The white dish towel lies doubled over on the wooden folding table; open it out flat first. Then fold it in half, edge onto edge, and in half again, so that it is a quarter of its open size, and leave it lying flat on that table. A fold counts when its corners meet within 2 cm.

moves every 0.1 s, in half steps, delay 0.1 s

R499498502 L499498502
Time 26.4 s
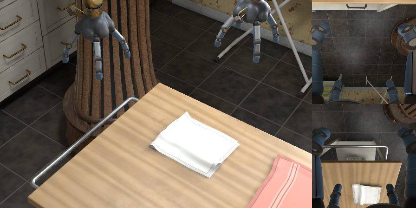C542 R452780623500600500599500516195t500390679i609500679m500609679r391500679e370716687 L588774644500600500401500484196t500610679i610500679m500390679r390500679e541737731

hold
Re503502495 Le502502492
hold
hold
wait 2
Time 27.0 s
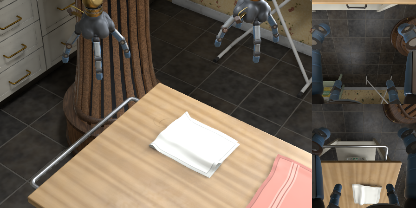C542 R452780623500600500599500516195t500390679i609500679m500609679r391500679e370717687 L588774644500600500401500484196t500610679i610500679m500390679r390500679e541738731

R486482492499514497500t500504500i496500500m500496500r504500500 L483490472495512497500t500496500i495500500m500505500r505500500
R471464482501530494500t500510500i490500500m500490500r510500500 L467482440489524496500t500490500i490500500m500510500r510500500
R467458477502534492500t500511500i489500500m500489500r511500500 L460478428487528495500t500489500i488500500m500512500r512500500
R467460477501534494500t500509500i489500500m500489500r511500500 L462478429487528495500t500491500i489500500m500511500r511500500
R469460478501534494500t500506500i489500500m500489500r511500500 L463478431487528495500t500493500i490500500m500510500r510500500
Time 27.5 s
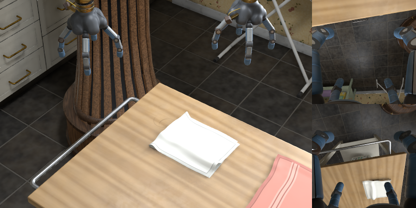C542 R447773618504600500600496495178t500401679i598500679m500598679r402500679e367717688 L582771630502600493400502501177t500599679i598500679m500402679r402500679e541736727

R471460477499534493500t500505500i489500500m500489500r511500500 L464478432486528497500t500494500i496500500m500504500r504500500
R470460479501534494500t500506500i489500500m500489500r511500500 L464478432486528497500t500494500i496500500m500504500r504500500
R470460479501534494500t500507500i489500500m500489500r511500500 L464478432486528497500t500497501i487500501m500513501r513500501
R471460477501534494500t500508500i489500500m500489500r511500500 L464480430486526497500t500503500i499500500m500501500r501500500
R470460479501534494500t500508500i489500500m500489500r511500500 L465478430486526497500t500499499i502500499m500498499r498500499
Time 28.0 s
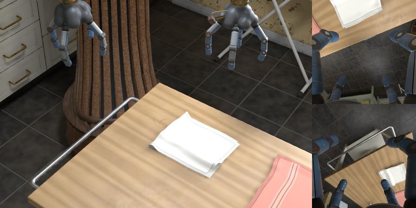C542 R438762612511599499592489462150t500412679i582500679m500582679r419500679e365717690 L572765610502598480404508528156t500591680i585500680m500415680r415500680e540731719

R470460479500534496500t500509500i489500500m500489500r511500500e491492491 L464478432487528495500i505500499m500495499r495500499
R471460477498534495500t500509500i489500500m500489500r511500500e490490490 L464480432487528495500
R471458477499534493500t500509500i488500500m500488500r512500500 L465478430484528496500
R470458479501534494500t500509500i488500500m500488500r512500500 L465478430484528496500
R471460482501532494500t500509500i488500500m500488500r512500500 L466478433486528497500
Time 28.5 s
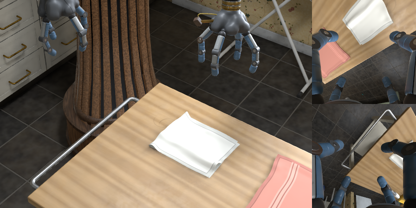C542 R430751604516599494573485433119t500426679i564500679m500564679r436500679e362716689 L561760589500595469416516551159t500589678i589500679m500411679r410500679e539725710

R472460480501532494500t500511500i487500500m500487500r513500500e484480487 L467478431486528497500
R471460477501534494500t500512500i487500500m500487500r513500500e475468484 L465478430486528497500
R470458476499534493500t500512500i487500500m500487500r513500500e481474485 L465480430486528497500
R470460479499534493500t500513500i487500500m500487500r513500500e490482490 L467478431486528497500
R472458480501534494500t500513499i487500499m500487499r513500499e484476487 L468478434484526496500
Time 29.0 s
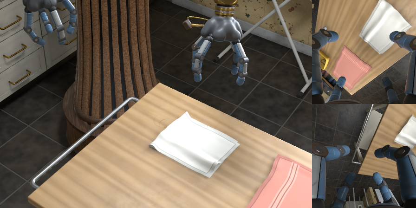C542 R422740598520597489546481413082t500443679i545500679m500545679r455500679e357712687 L551755568493591459433526570159t500589678i589500679m500411679r410500679e539715700

R472458480501534494500t500513499i494500499m500494499r506500499e479468484 L469476432483526497500
R474462481501532494500t500513500i495500500m500495500r505500500e484474487 L469480437486526497500
R485476490499518497500t500511500i498500500m500498500r502500500 L482486463492516498500
Rt500506498i487500496m500487496r513500496
Rt500501500i499500500m500499500r501500500
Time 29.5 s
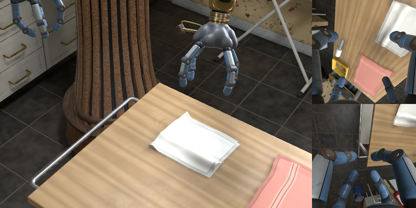C542 R416731592521597485522481404052t500463679i535500679m500535679r465500679e353707685 L543751553487587453449535579159t500589678i589500679m500410679r410500679e538702690

R504496505500500500500t500505498i493500497m500493497r507500497 L503496506497500501500
Rt500514495i484500492m500484492r516500492
R501498503t500499501i503500501m500503501r497500501
Rt500495503i509500504m500509504r491500504
hold
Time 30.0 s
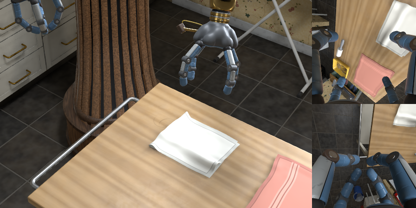C542 R416731593521597485522481404036t500469677i525500675m500525675r475500675e353707685 L543750553486587452449536578159t500589678i589500679m500410679r410500679e538703691

Ri506500502m500506502r494500502
R503496506 L503496506
hold
hold
R501498503
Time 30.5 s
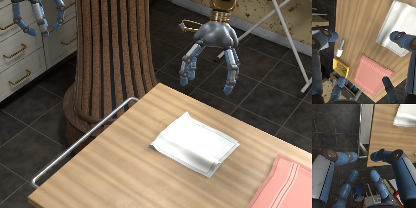C542 R416731593521597485522480404050t500465679i534500679m500535679r465500679e353707685 L543750553487587452449536578159t500589678i589500679m500410679r410500679e538703691

hold
R501500503 L500500504
R501506503e503504495 L500506504e504496493
R503514504e503514495 L503516504e505506491
R503524504e504524493 L503526504e500514491
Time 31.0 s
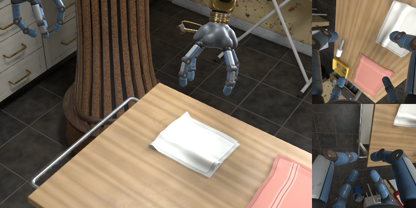C542 R416733593521597485522481404050t500465679i535500679m500535679r465500679e353707685 L543752553487587452449536578159t500589678i589500679m500410679r410500679e539704691

R503532502e505532496 L501532503e500522491
R501540503e505538496 L501540503e500528491
R501548503e504542497 L503548504e499530493
R501548503e505542498 L500548504e499530493
R503540504e505538496 L500540504e499528493
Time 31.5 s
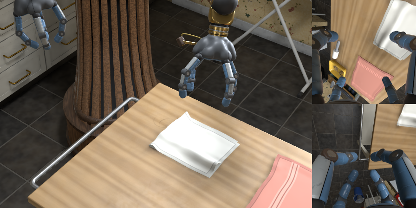C542 R416744593521597485522481404050t500465679i535500679m500535679r465500679e353718686 L543764553486587452449535578159t500589678i589500679m500410679r410500679e539714691

R503536504e503536495 L503536504e500526491
R503538504e503536495 L503536504e500526491
R501540503e505538496 L500538504e500528491
R501536503e503536495 L500536504e500528491
R503536504e503536495 L503538504e500528491
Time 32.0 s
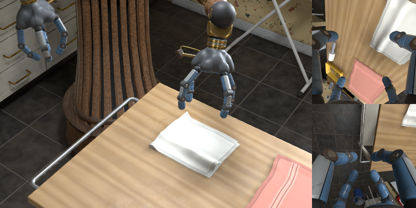C542 R416756593521597485522481404050t500465679i535500679m500535679r465500679e353729686 L543775553486587452449535578159t500589678i589500679m500410679r410500679e539725691

R503536504e503536495 L503536504e499528490
R501538503e505538496 L501538503e499528490
R501540503e505540496 L501540503e500528491
R501538503e503538495 L501538503e500530491
R503538504e503538495 L500538504e499530493
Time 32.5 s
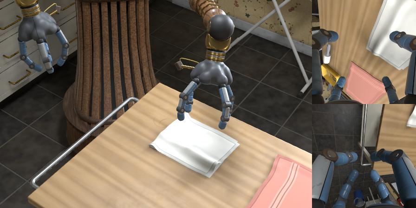C542 R416767593521597485522481404050t500465679i535500679m500535679r465500679e353741686 L543786553486587452449536578159t500589678i589500679m500410679r410500679e539737691

R501540503e505538496 L500540504e499528493
R501536503e503536495 L503536504e500526491
R503538504e503536495 L503538504e500528491
R503538504e503538495 L501538503e499530493
R501540503e505540496 L501540503e499530493
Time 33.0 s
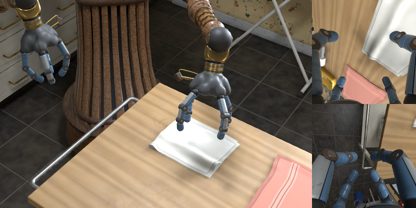C542 R416779593521597485522481404050t500465679i535500679m500535679r465500679e353752686 L543798553486587452449535578159t500589678i589500679m500410679r410500679e539748691

R501538503e503538495 L501538503e501530494
R501538503e503538495 L502538505e501530494
R502538501e503538495 L502538505e499530493
R502536501e503536495 L501538503e499528493
R501532503e503534495 L501532503e500526491
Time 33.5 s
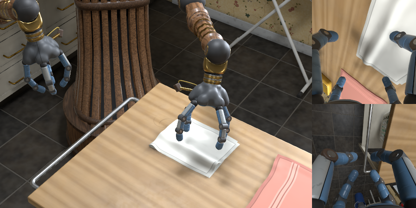C542 R416790593521597485522480404050t500465679i535500679m500535679r465500679e353763686 L543809553486587452449536578159t500589678i589500679m500410679r410500679e539760691

R501524503e502530492 L501522503e500526491
R503514504e502520492 L501514503e500514491
L501506503
hold
R501500503
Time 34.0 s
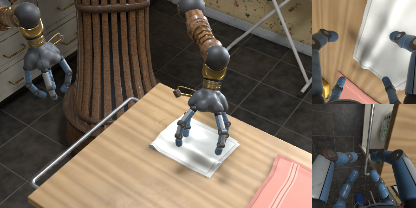C542 R416795593521597485522480404050t500465679i535500679m500535679r465500679e353770685 L543814553487587452449536578159t500589678i589500679m500410679r410500679e539767691

hold
hold
hold
L501502503
L503506504
L503510504
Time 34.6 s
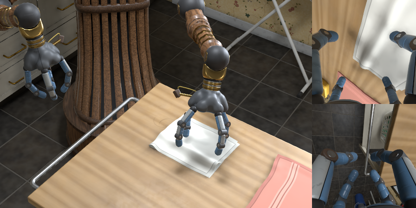C542 R416795593521597485522481404050t500465679i535500679m500535679r465500679e353770685 L543815553486587452449536578159t500589678i589500679m500410679r410500679e539767691

L501510503
L501510503
L501510503
L503510504
L503508504
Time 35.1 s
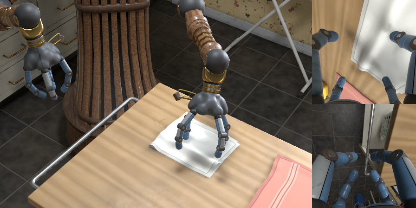C542 R416795593521597485522481404050t500465679i535500679m500535679r465500679e353770685 L544818553486587452449536578159t500589678i589500679m500410679r410500679e539767691

L501508503
L501510503
L501512503
L501498503
Lt500501501
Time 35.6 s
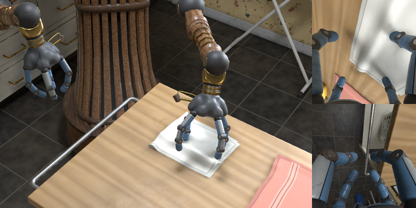C542 R416795593521597485522480404050t500465679i535500679m500535679r465500679e353770685 L544819553487587452449535578159t500589678i589500679m500410679r411499679e539767690

hold
hold
hold
hold
L501502503
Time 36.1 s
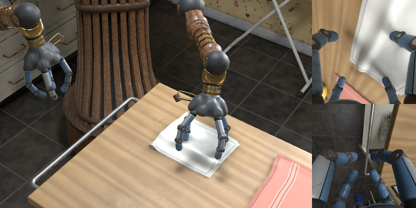C542 R416795593521597485522481404050t500465679i535500679m500535679r465500679e353770685 L544819553486587452449535578160t500590679i589500679m500410679r411500679e539767691

L501506503
L501508503497500501500t500501499
L501510503
L499512511497492501500r499501501
L495510525499478502500
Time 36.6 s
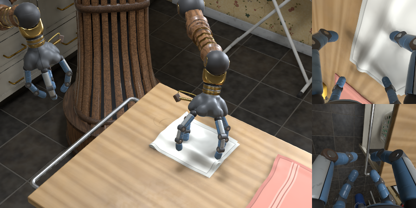C542 R416795593521597485522481404050t500465679i535500679m500535679r465500679e353770685 L544819553487587452448535578159t500589678i589500679m500410679r411499679e539767691

L490510535500470500500
L487510541500466500500r496505500
L488510542501466503500t500504500r496506499
L488510542502466501500
L489512540502464501500t500504500r495507499
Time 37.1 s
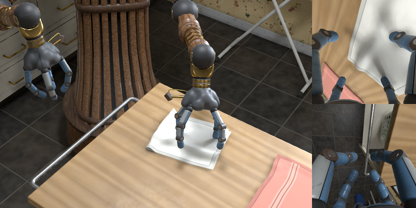C542 R416795593521597485522481404050t500465679i535500679m500535679r465500679e353770685 L542819562501587451428534560159t500588679i589500679m500410679r413497679e534778698

L489512540502464501500
L488512542500464500500t500505500r494507499
L488512546500464500500
L487512548502466501500r493506500
L487512548502466501500r493506500
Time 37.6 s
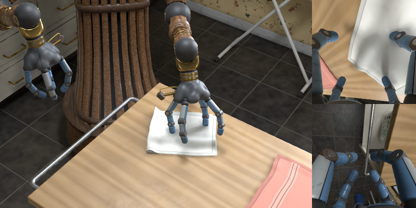C542 R416795593521597485522481404050t500465679i535500679m500535679r465500679e353770685 L540819573516588455412533534159t500589679i589500679m500410679r412500679e527786705

L487512548502464501500t500504500
L489512549500464500500
L489510549500464500500r492506499
L489510549502464501500r492506499
L489510549502464501500t500502500
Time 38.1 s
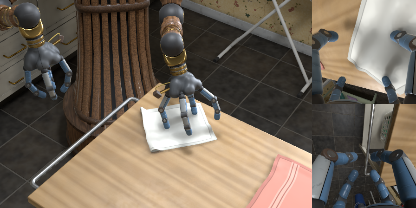C542 R416795593521597485522481404050t500465679i535500679m500535679r465500679e353770685 L537819586529589464405532504162t500591679i589500679m500410679r412500679e521790709

L487510552500464500500t500501500
L484510553500466500500r492505499
L483508555500466500500t500500499
L484508553500464500500r491505498
L484508553500464500500t500499499
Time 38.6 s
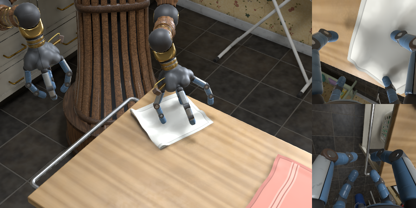C542 R416795593521597485522481404050t500465679i535500679m500535679r465500679e353770685 L533820599537590477409531474162t500592679i589500679m500410679r411501679e516793713

L484508553499464502500t500498500r491504498
L486508554499464502500
L488508542500472500500t500499501
L495506522
Lr492503499
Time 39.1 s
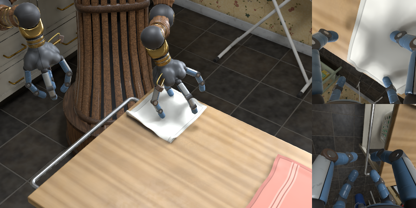C542 R416795593521597485522481404050t500465679i535500679m500535679r465500679e353770685 L530820611541591489419530449160t500590679i589500679m500410679r410501678e512795716

Lr493502500
Lt500499500
L503506506
L508506511r493501500
L513506514r494501500
L515508515r494500500
L515508518r496499500
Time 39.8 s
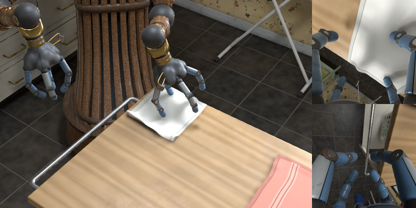C542 R416795593521597485522481404050t500465679i535500679m500535679r465500679e353770685 L531820613540591490419530449160t500589679i589500679m500410679r408503679e512796716

L515506518
L514506512r497498499
hold
Lr498498500
L504506505t500501500r499498500
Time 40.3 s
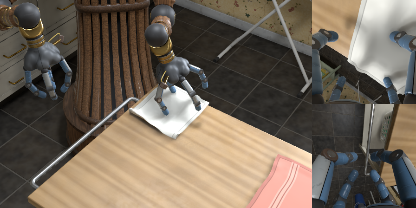C542 R416795593521597485522481404050t500465679i535500679m500535679r465500679e353770685 L533820615540591490419530449160t500589679i589500679m500410679r407501678e513797718

Lr500499500
Lr500499500
Lr501499501
R501496503499508497500 L504494505t500495500i494500500m500506500r507500501
R499492502500520491500 L503474504t500489500i489500500m500511500r513500501
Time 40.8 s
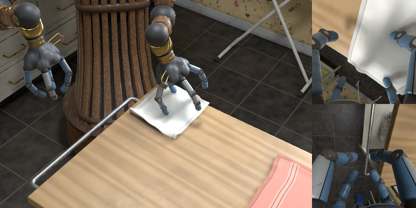C542 R416795593521597485521480404050t500465679i535500679m500535679r465500679e353770685 L533820615540591489419530449160t500590679i589500679m500411679r408500678e513797719

R499488502501528487500 L502458505t500489500i488500500m500512500r512500500
R498490503502530485500 L500452509497500498500t500493500i488500500m500512500r512500500
R498492503503530483500 L501460514495502502500t500496500i488500500m500512500r512500500e493500501
R501496503503528481500 L504470523489508508500t500496500i488500500m500512500r512500500e497512519
R503500504503526479500 L504478530484510512500t500494500i488500500m500512500r512500500
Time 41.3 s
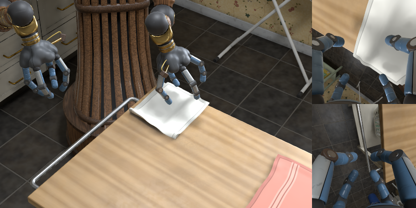C542 R416793592530593480492481402050t500465679i535500679m500535679r465500679e355776689 L533810617539591485418527449129t500577679i571500679m500429679r427500679e512797718

R503502506503526479500 L506484535483510514500t500492500i488500500m500512500r512500500
R504502505503524479500 L506486538484512516500t500490500i488500500m500512500r512500500
R504504505504524477500 L505486537484512516500t500488500i488500500m500512500r512500500
R504504505504526477500 L505488537482510515500t500488500i488500500m500512500r512500500
R504504505504526477500 L505488537482510515500t500488500i488500500m500512500r512500500
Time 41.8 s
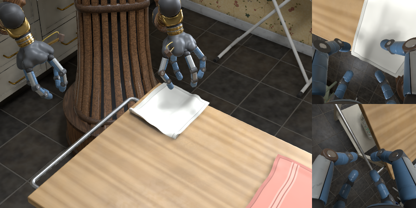C542 R417794593543586474465490407050t500465679i535500679m500535679r465500679e358784696 L533805626524591466410507456097t500563679i553500679m500447679r445500679e515805731

R504504505503524479500e511526526 L506488538484512516500t500488500i488500500m500512500r512500500
R504504505503524479500 L506486538482512515500t500488500i488500500m500512500r513500500
R504504505504526477500 L506488538482510515500t500488500i495500500m500505500r512500500
R505504503504526477500 L505492537484510516500t500488500i495500500m500505500r506500500
R505504503504526480500 L506500535484512516500t500495498i491500497m500509497r508500497
